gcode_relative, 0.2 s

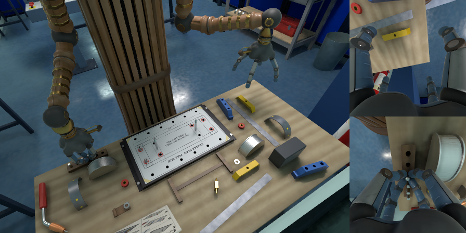R 216 -420 41, 0 0 -100, 70 -72 0, 14, tips 0 -17 179, 16 0 180, 0 17 179, -18 0 179. L 282 520 174, 0 0 -100, -87 -50 0, 195, tips 0 110 179, 110 0 179, 0 -110 179, -110 0 179. Base. Camera 839 -232 813, -60 28 -75, 48 87 -6

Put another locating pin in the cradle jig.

T1 G91 G1 X0.0 Y0.0 Z0.0 A0.0 B0.0 C0.0 S4.0
T1 M100 (thumb) 0.0 3.0 0.1
T1 M100 (index) -3.4 0.0 -0.7
T1 M100 (middle) 0.0 -3.3 -0.7
T1 M100 (ring) 2.9 0.0 0.2
